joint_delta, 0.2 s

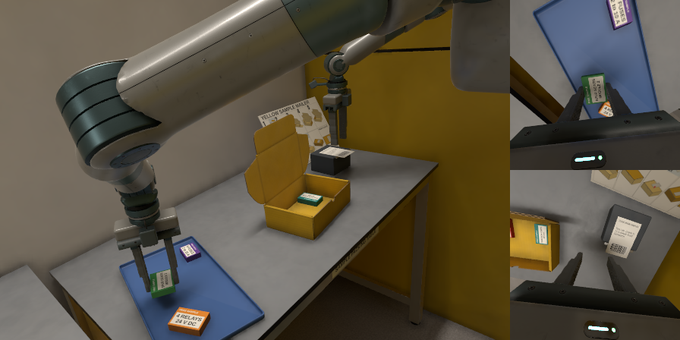R joints 83 37 -113 87 85 -62 39, 641 -258 162, 0 -1 -100, 23 -97 1, 61. L joints 56 60 -89 81 76 -59 2, 549 510 63, 0 1 -100, -38 -92 -1, 51. Torso joints 925. Base. Camera -135 725 584, 74 -56 -38, -64 -76 -12

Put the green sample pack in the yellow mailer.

R500500500499500500499500 L524503508596472445620488 B500500500
